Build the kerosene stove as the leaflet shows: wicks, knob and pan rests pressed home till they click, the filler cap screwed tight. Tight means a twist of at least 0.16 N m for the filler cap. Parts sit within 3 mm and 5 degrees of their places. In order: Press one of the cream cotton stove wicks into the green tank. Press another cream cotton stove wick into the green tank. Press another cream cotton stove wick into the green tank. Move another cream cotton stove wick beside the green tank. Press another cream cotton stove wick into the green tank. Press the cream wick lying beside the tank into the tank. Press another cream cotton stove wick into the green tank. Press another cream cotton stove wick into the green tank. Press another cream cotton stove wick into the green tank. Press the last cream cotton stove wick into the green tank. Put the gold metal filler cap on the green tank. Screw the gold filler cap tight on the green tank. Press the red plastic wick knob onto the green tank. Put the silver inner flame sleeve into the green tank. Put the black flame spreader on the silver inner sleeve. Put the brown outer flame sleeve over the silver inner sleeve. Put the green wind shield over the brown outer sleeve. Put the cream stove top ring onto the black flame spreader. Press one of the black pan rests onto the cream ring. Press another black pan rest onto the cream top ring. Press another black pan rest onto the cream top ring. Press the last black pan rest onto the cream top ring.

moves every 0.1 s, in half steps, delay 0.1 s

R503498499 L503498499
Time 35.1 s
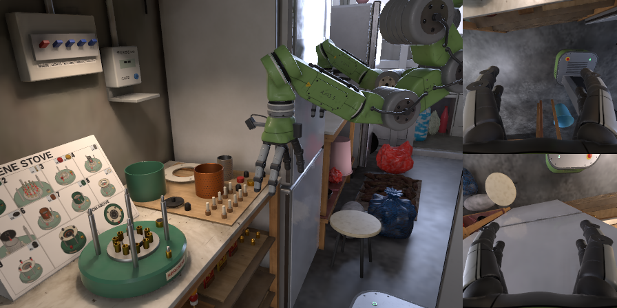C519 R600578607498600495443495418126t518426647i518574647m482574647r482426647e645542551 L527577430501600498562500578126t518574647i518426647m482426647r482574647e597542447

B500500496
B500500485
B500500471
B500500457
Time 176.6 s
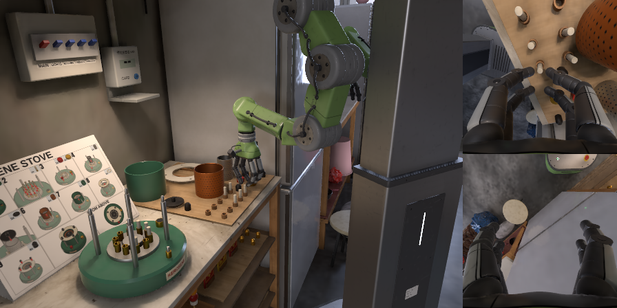C519 R620567608496600497409495458126t518426647i518574647m482574647r482426647e631530537 L511619519502600500433501574017t518516647i518484647m482484646r482516647e555557457

hold
hold
hold
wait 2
L498500496
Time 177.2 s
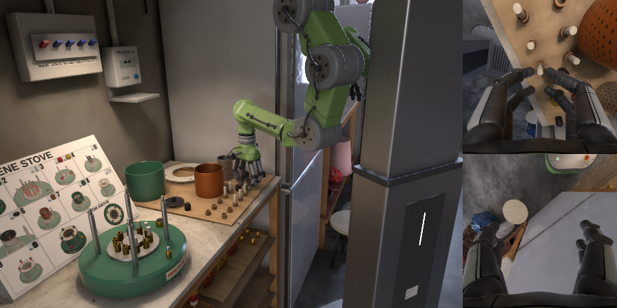C519 R620567608496600497409495458126t518426647i518574647m482574647r482426647e631530537 L511620519502600501433501574017t518516647i518484647m482484646r482516647e555558456

hold
hold
hold
L502502501
L503506502
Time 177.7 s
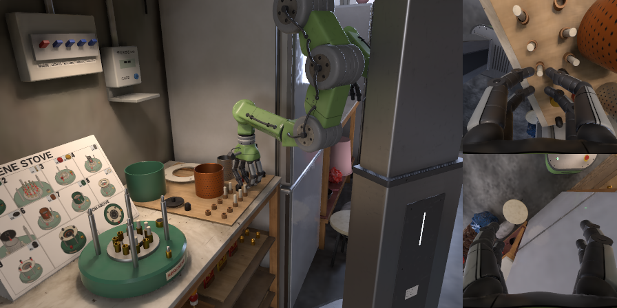C519 R620567608496600497409495458126t518426647i518574647m482574647r482426647e631530537 L510620519502600501433501574017t518516647i518484647m482484646r482516647e555558457

L504508500
L503506499
L501504498
hold
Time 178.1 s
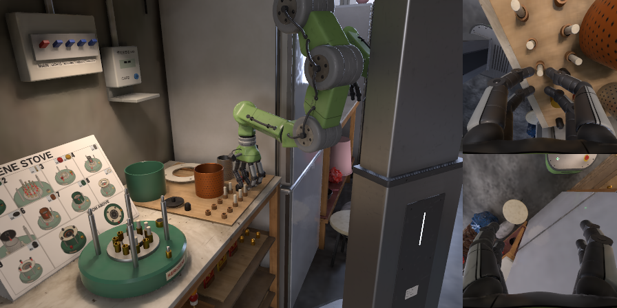C519 R620567608496600497409495458126t518426647i518574647m482574647r482426647e631530537 L511622519502600501433501574017t518516647i518484647m482484646r482516647e555558456

hold
hold
Lt500495500i500505500m500505500r500495500
hold
Lt500495500i500505500m500505500r500495500
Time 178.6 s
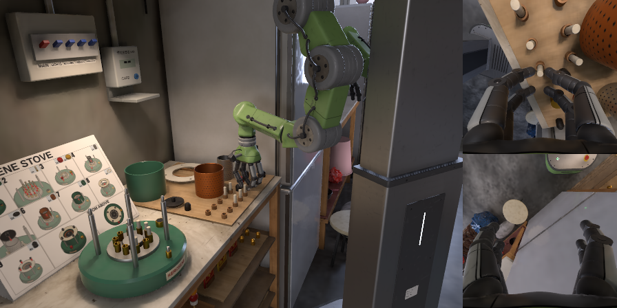C519 R620567608496600497409495458126t518426647i518574647m482574647r482426647e631530537 L511622519502600501433501574010t518512647i518487647m482487647r482513647e555558456

Lt500495500i500505500m500505500r500495500
Lt500499500i500501500m500505500r500495500
Li500500499m500505500r500495500
Lt500497499i500504499m500501500r500499500
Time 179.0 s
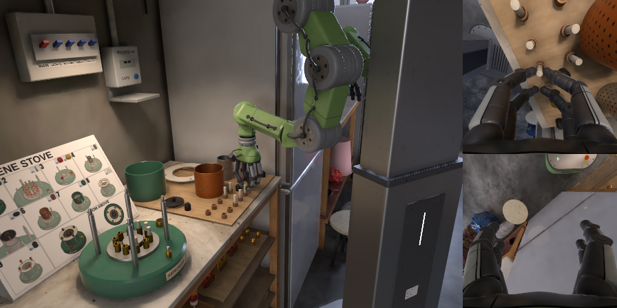C519 R620567608496600497409495458126t518426647i518574647m482574647r482426647e631530537 L511622519502600501433501574008t518511647i518488647m482492647r482508647e555558456

Lt500493497i500509497m500505497r500495497
Lt500490496i500514495m500510495r500490495
Lt500489495i500515493m500512494r500488494
hold
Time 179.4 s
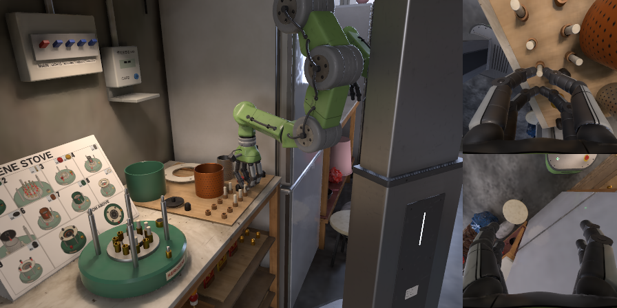C519 R620567608496600497409495458126t518426647i518574647m482574647r482426647e631530537 L511622519502600501433501574005t518510647i518489647m482494646r482506646e555558456

L501496498i500515494
L501490498
L501482498
L499474497
